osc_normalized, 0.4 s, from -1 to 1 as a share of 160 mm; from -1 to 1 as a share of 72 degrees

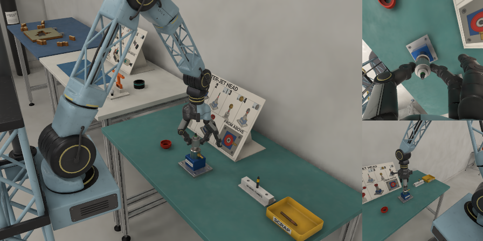R 584 154 941, 0 0 -100, 92 -39 0, 30, tips 0 -27 175, 30 94 176, 0 26 177, -30 94 176. Camera -50 -953 1734, 40 78 -48, 89 -46 0

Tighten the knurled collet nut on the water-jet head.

[-0.002, -0.001, -0.001, 0.005, -0.005, -0.462, 0.80, 0.000, 0.000, 0.000, 0.000, 0.000, 0.000, 0.000, 0.000, 0.000, 0.000, 0.000, 0.000]
